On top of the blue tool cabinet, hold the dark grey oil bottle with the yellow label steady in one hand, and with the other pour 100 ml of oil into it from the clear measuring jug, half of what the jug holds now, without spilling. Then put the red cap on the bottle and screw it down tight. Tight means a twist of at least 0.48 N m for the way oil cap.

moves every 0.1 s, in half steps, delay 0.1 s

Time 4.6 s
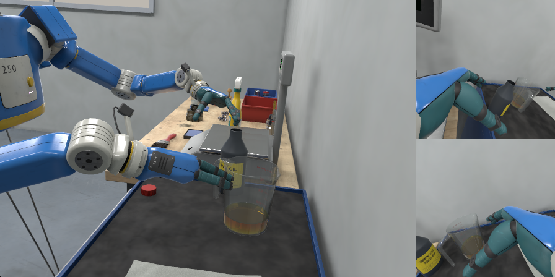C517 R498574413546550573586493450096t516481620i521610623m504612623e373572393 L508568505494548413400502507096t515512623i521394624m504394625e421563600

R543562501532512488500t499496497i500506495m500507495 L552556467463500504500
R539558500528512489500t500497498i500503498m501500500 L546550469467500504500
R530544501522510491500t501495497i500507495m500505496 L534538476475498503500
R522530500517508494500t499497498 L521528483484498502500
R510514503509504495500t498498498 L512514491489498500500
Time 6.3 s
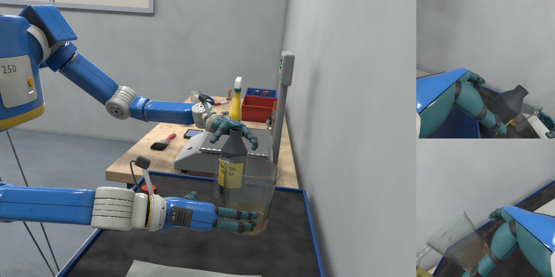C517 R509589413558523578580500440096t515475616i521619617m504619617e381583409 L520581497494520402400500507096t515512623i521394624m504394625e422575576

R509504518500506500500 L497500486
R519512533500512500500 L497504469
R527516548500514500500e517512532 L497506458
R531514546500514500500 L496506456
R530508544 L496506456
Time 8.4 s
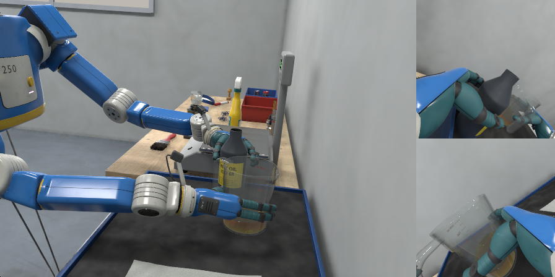C517 R524593431566523572574500432096t515477617i521615618m504611623e392582421 L520586476494520402400500507084t515502624i521405625m504403625e424574561

Rm500494501 Lt500494500i500504500m500505500
Rt500504502i500499501m500498500 Lt500494500i500505500m500505500
Rt500515506i500491504m500494501 Lt500494500m500505500
Rt501526507i500484505m500490501 Lt500494500i500505500m500505500
R497494503t501526506i500483504m500488501 Lt499500500i500499500m500501500
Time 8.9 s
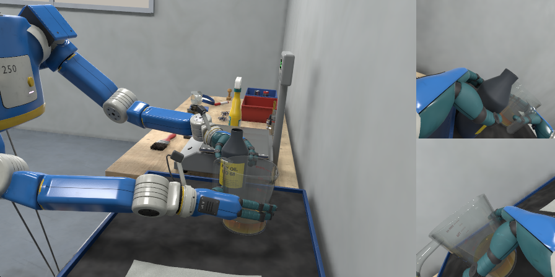C517 R525593431566523572574500432096t515480618i521613619m504607625e392582421 L520586476494520402400500507070t515495624i521412625m504410625e424574561

Ri500484505m500485502 Lt500488500i500507500m500503500
Rt501524505i500483505m500483502 Lt501475498i500515499m500507499
Lt502465495i499522498m500511498
Lt502467495
Lt502466495i499523498m500513499
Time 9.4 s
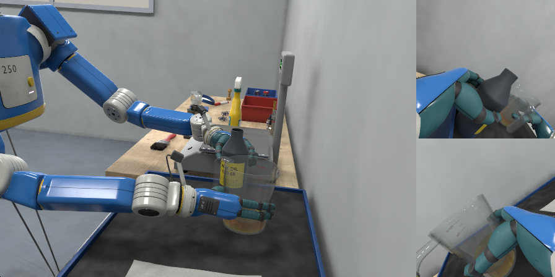C517 R525593431566523572574500432096t515485620i521609621m504605625e392583421 L520586476494520402400500507066t515493624i521413625m504412625e424574561

hold
hold
L495496504
hold
Rt499523504
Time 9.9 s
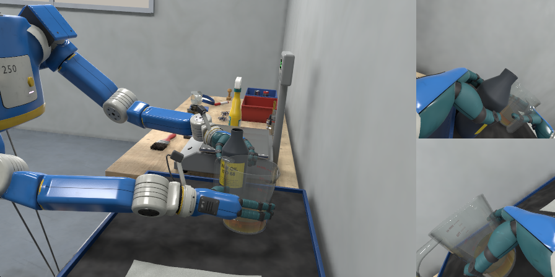C517 R525593431566523572574500432096t516485621i521609621m504606625e392583421 L520586476494520402400500507065t515493624i521414625m504412625e424574561

hold
hold
R495472504 L491478504
R491448504 L480462503e506496532
R475442507500496500500t501522503i500482504m500483501 L465458505500504500500
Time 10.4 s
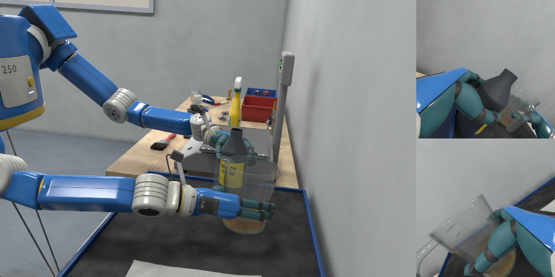C517 R524593431566523572574500432096t514485621i521609621m504606625e392583421 L519585476494520402400500507065t515493624i521414625m504412625e424575562

R458452514501490502500 L448468505500508500500
R446468516503480503500e472504472 L433478504500516500500
R441474518506468504500e475496462 L423484501500522500500
R429482521507462506500 L417494502500526500500
R418482525507460506500 L418496504500528500500
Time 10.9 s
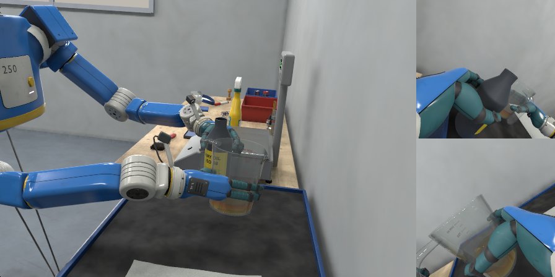C517 R515583434556524580581503442096t515485621i520609621m503606625e386584415 L507579476485520403401500516065t515493624i521414625m504412625e421576573

R410482528507460506500t501520503m501482501 L430498503497526499500
R407480531507458508500 L448498503497520499500
R405478536505458509500 L458502503500512500500
R404474541506462510500 L467506504500506500500
R403468550505466518500e467494476 L472512504
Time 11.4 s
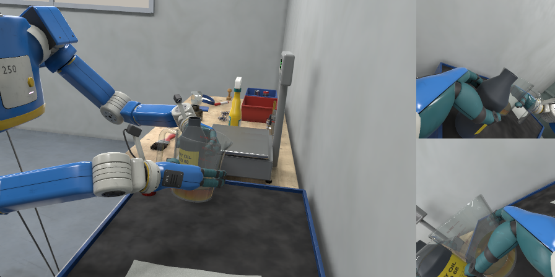C517 R493580441524522594595512473096t515485621i520609621m504606625e375584406 L491580476468520408406500533065t515493624i521414625m504412625e417580578

R404462556505470524500 L475518503
R405458560503474529500 L479520502
R405460564503474529500 L484522502
R405460564502476527500 L490514502
R408462563502476527500t501519503i500481504
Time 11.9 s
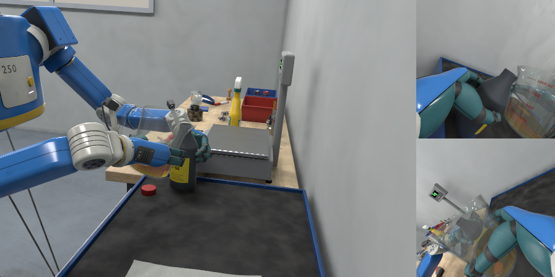C517 R469572455497521598595531496096t515485621i520609621m504606625e367581399 L486585476467520408406500534065t515493624i521414625m504412625e412584578

R419464557503474529500
R433466549503474531500
R456468541502482533500
R481470533497492537500
R506470526496496540500e559468499
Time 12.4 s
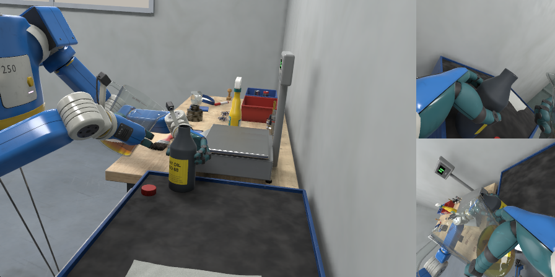C517 R450564467474516595583554514096t515485621i520609621m504606625e367576394 L485586476467520408406500534065t515493624i521414625m504412625e412584578

R526472518496498540500
R537476512495500538500t501518503m500481501
R537478507495500536500
R527482504496500527500
R517486506497500520500
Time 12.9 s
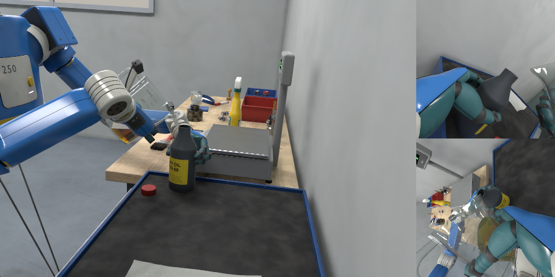C517 R455559471468510594560579512096t515485621i520609621m504605626e382567394 L486586476467520408406500534065t515493624i521414625m504412625e412584578

R508492503
hold
hold
hold
hold
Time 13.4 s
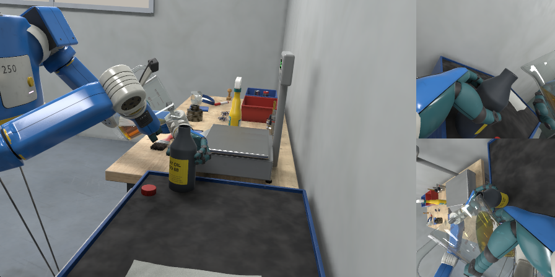C517 R458557471467508594553584511096t516485621i520609621m503605626e387565396 L486586476467520408406500534065t515493624i521414625m504412625e412584578

Rt499518503i500480504m501481501
hold
hold
hold
hold
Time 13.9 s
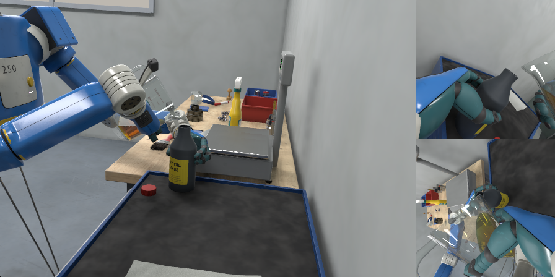C517 R458557471467508594553584511096t515485621i520609621m504605626e387565395 L486586476467520408406500534065t515493624i521414625m504412625e412584578

hold
hold
hold
R499496503502500506500
R501496504504502509500
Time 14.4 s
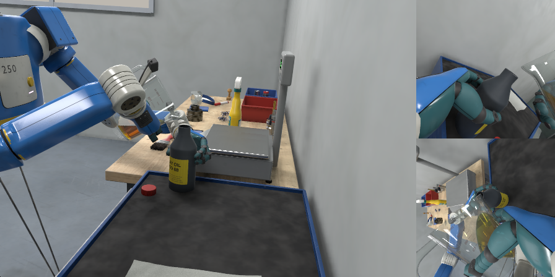C517 R458557471467508594553584511096t515485621i520609621m504605626e387565395 L486586476467520408406500534065t515493624i521414625m504412625e412584578

R503494503503502514500
R505492502504502516500
R505492502504502516500
R503492503502500516500
R503490503501500515500
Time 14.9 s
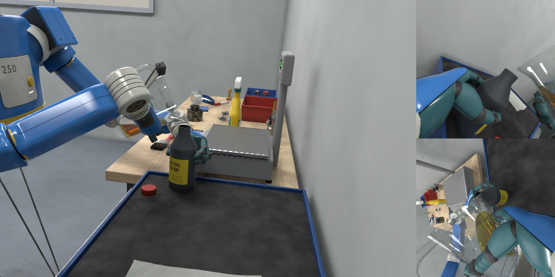C517 R459557471468501595544589513096t515485621i520609621m504605626e389564397 L486586476467520408406500534065t515493624i521414625m504412625e412584578

R501488504500500511500
R501488502499502509500
R499488503499500509500
R499490503499500509500
R499490503
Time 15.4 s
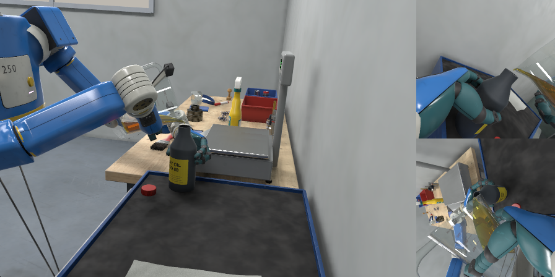C517 R460555471469498595534593513096t515485621i520609621m504605626e391562397 L486586476467520408406500534065t515493624i521414625m504412625e412584578

R499492503500500504500
R498492501500500504500
R499492503498500505500t498518503i500480505m501481502
R501492502
R501492502499500503500
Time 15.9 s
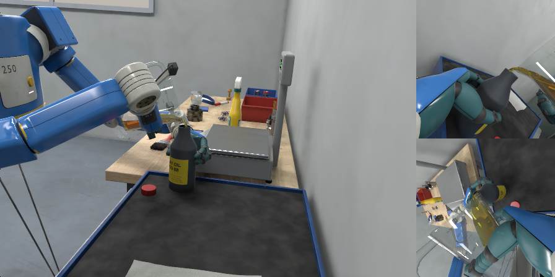C517 R460554472469497595530595513096t515485621i520609621m504605626e393561398 L486586476467520408406500534065t515493624i521414625m504412625e412584578

R499494503500500504500
R497494503
hold
R498494501
R498494501500500500500
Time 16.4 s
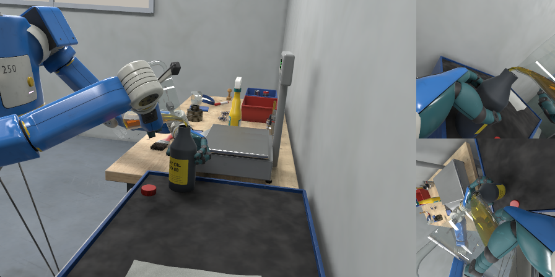C517 R461553472469497595527595512096t515485621i521609622m504605626e394560398 L486586476467520408406500534065t515493624i521414625m504412625e412584578

hold
hold
hold
hold
hold
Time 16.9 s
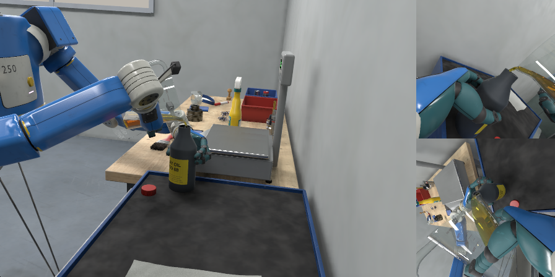C517 R461553472469497595527596512096t515485621i521608622m504605626e394560398 L486586476467520408406500534065t515493624i521414625m504412625e412584578

R499496503501500502500
hold
hold
R496496501498500501500
hold
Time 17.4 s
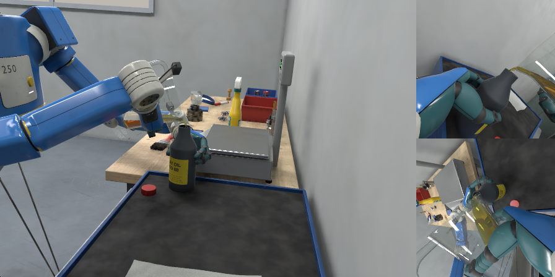C517 R461553472469496595526596513096t515485621i521608622m504605626e394560398 L486586476467520408406500534065t515493624i521414625m504412625e412584578

hold
R499496503t500519503i500479504m500481501
R499494503
hold
hold
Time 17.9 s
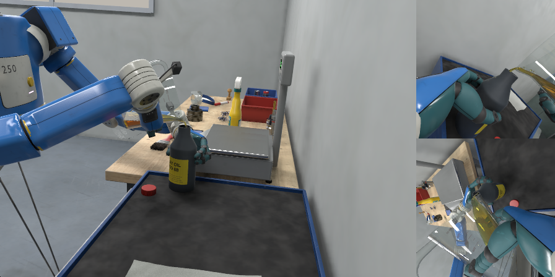C517 R461553472469497595526596512096t515485621i521608622m504605626e394559398 L486586476467520408406500534065t515493624i521414625m504412625e412584578

hold
R498496501501500502500
hold
hold
R497496503
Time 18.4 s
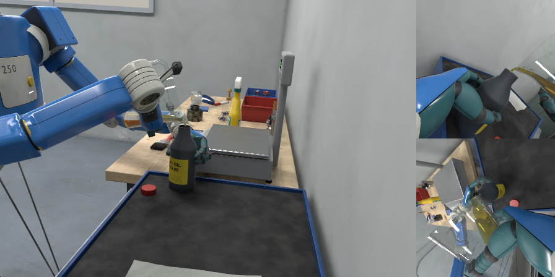C517 R461552471469496595525596512096t515484620i521608622m504605626e394559398 L486586476467520408406500534065t515493624i521414625m504412625e412584578

hold
hold
hold
hold
hold
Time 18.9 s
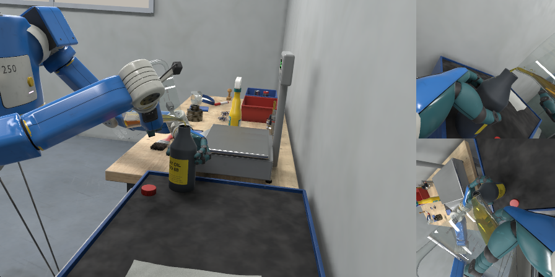C517 R461552472469496595525596512096t515484620i521608622m504605626e394559398 L486586476467520408406500534065t515493624i521414625m504412625e412584578

hold
hold
hold
hold
hold
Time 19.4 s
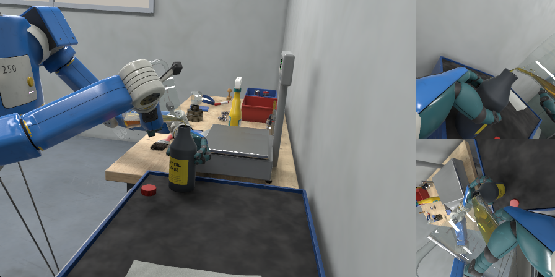C517 R461552472469496595525596512096t515484620i521608622m504605627e394559398 L486586476467520408406500534065t515493624i521414625m504412625e412584578

R496500501500500494500
R494506502499500487500
R492514501500500478500
R489518500503500473500
R489520500504500473500
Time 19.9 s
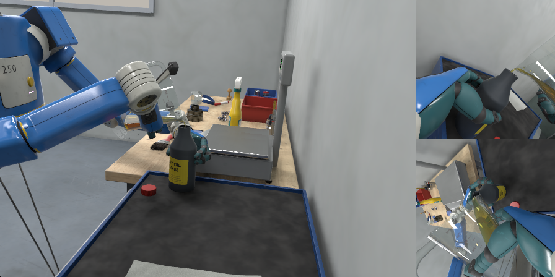C517 R460554472468498595532594512096t515484620i521608622m504605627e392561397 L486586476467520408406500534065t515493624i521414625m504412625e412584578

R492518501503500475500
R494516502502500478500
R494512502502500482500
hold
hold
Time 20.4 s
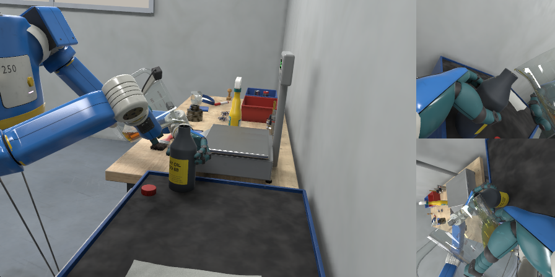C517 R459560471469502595551585515096t515484620i521608622m504605627e386567396 L486586476467520408406500534065t515493624i521414625m504412625e412584578

R499496503
hold
hold
hold
hold
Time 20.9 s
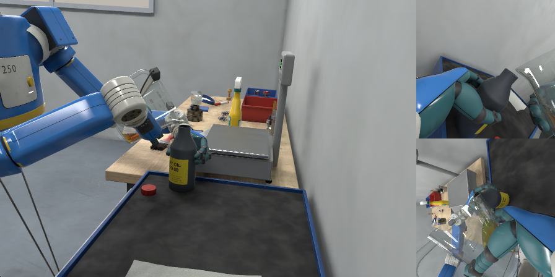C517 R459560471469502595552584515096t515484620i521608622m504605627e386567396 L486586476467520408406500534065t515493624i521414625m504412625e412584578

hold
hold
hold
hold
hold
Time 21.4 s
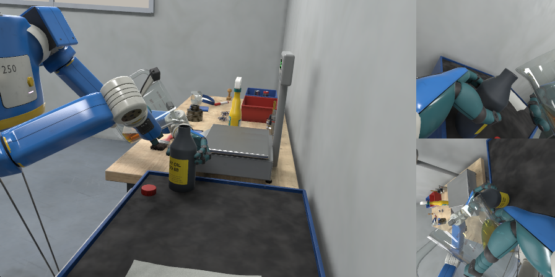C517 R459560471469502595552584515096t515484620i521608622m504605627e386567396 L486586476467520408406500534065t515493624i521414625m504412625e412584578

hold
hold
hold
hold
hold
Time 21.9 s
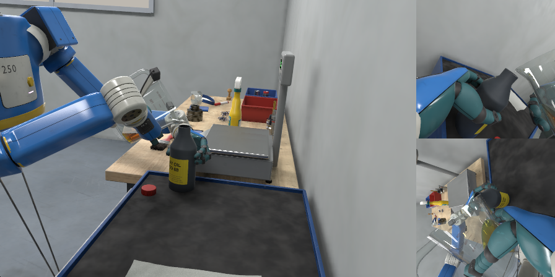C517 R459560471469502595552584515096t515484620i521608622m504605627e386567396 L486586476467520408406500534065t515493624i521414625m504412625e412584578

R489498500501500491500
R480500499502500482500
R469504497503500473500
R461504498505500468500
R457506495505500464500
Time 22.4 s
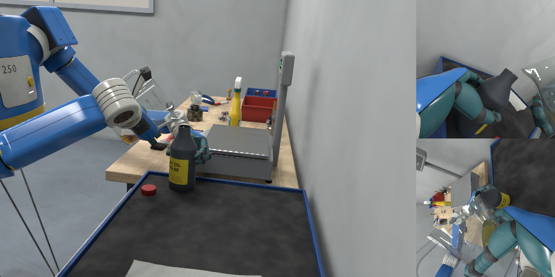C517 R456561471469504595560578516096t515484620i521608622m504605627e381569395 L486586476467520408406500534065t515493624i521414625m504412625e412584578

R460510490505500462500
R476514483505500462500
R498516477505502464500e465536515
R525518469502510467500e480530521
R546520463499518470500
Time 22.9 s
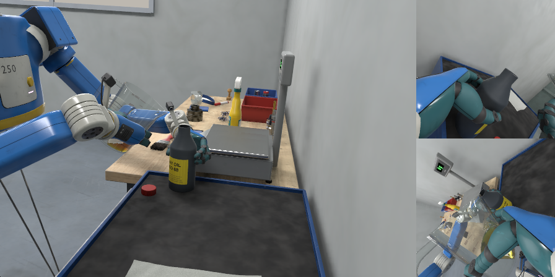C517 R450564467472510595582554519096t515484620i521608622m504605627e367578395 L485586476467520408406500534065t515493624i521414625m504412625e412584578

R564524454498522473500
R576528447498522473500
R584530444499522475500
R587530443499522475500
R586530446499524475500
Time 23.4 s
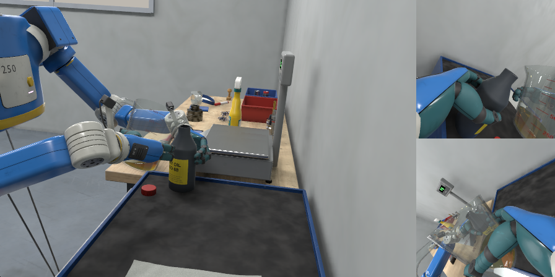C517 R467572455491515599594533503096t515484620i521608622m504604627e368582400 L485586476467520408406500534065t515493624i521414625m504412625e412584578

R586528446496524474500
R586526450496528478500
R590522455495532482500
R591518463497536486500
R590512468496538489500
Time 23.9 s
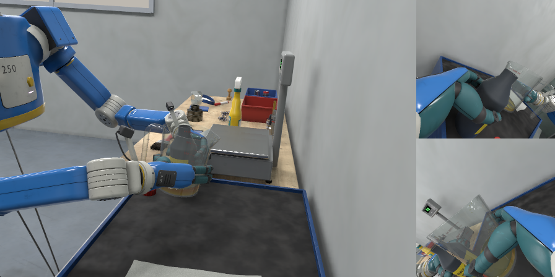C517 R490580442516516597597514482096t515484620i521608622m504604627e376584408 L486586476467520408406500534065t515493624i521414625m504412625e412584578

R587510471494540490500e546498536
R584508474495540491500
R578508479495538491500
R568506482496536491500
R549504488497530493500
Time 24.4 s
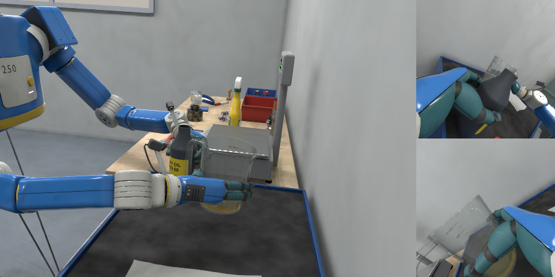C517 R513584434547517586587504451096t515484620i521608622m504604627e387583416 L486586476467520408406500534065t515493624i521414625m504412625e412584578

R532502494498524494500
R524504495499514496500
R524508495499506498500
R521514492
R514522497
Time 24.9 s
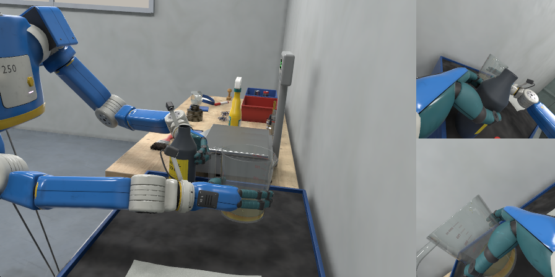C517 R523587430562516577578499437096t515484620i521607622m504604627e392582421 L486586476467520408406500534065t515493624i521414625m504412625e412584578

R506528500
R501526502
R499516503
hold
hold
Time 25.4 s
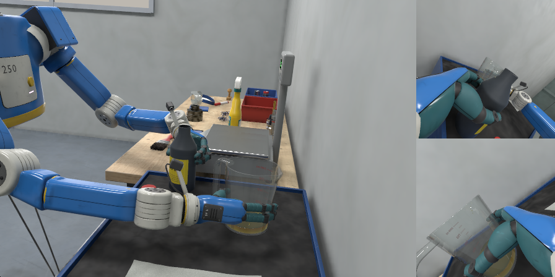C517 R526594430562516577578499437096t515484620i521607622m504604627e396581425 L486586476467520408406500534065t515493624i521414625m504412625e412584578

R496496501
hold
Rt500510503i500490503m500491501
Rt499500500i500500501m500500501
Rt500498499i500502499m500502499
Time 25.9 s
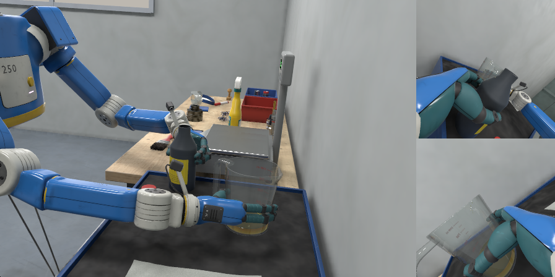C517 R526594430562516577578499437096t516484620i521608622m504604627e396581425 L486586476467520408406500534065t515493624i521414625m504412625e412584578

Rt500496498i500504497m500504498
Rt504493496i500509494m500511492
Rt499492495i500511493m500512491
Rt500496497i500506497m500510493
Rt498499499
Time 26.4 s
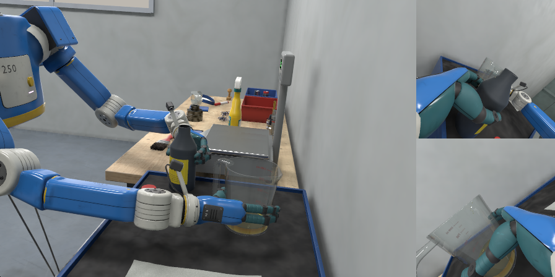C517 R525594430562516577578499437096t517476617i521617617m504614620e396581425 L486586476467520408406500534065t515493624i521414625m504412625e412584578

R488498492
R475496473
R462496457
R455492449
R448484447500498500500
